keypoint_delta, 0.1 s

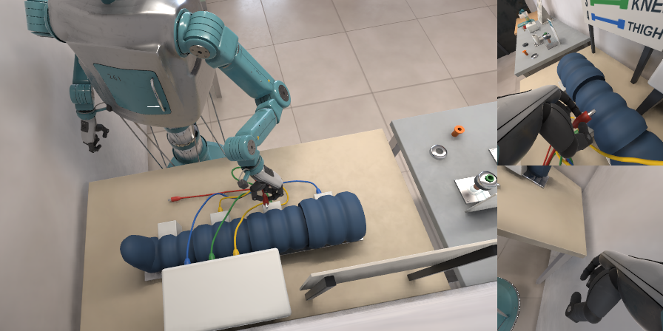R -652 1057 642, 7 99 16, -38 17 -91, 16, tips 17 25 106, 17 69 108, 7 44 74. L -16 937 338, -24 90 -37, -95 -30 -11, 4, tips 18 -33 106, 18 -59 108, 7 -45 63. Base. Camera 1928, -6 90 44, 100 7 0

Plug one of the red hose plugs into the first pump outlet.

R500500500502499504498500495t499500500i500500500m500500500 L498499492505502501496500500t499492496i502511494m500500500
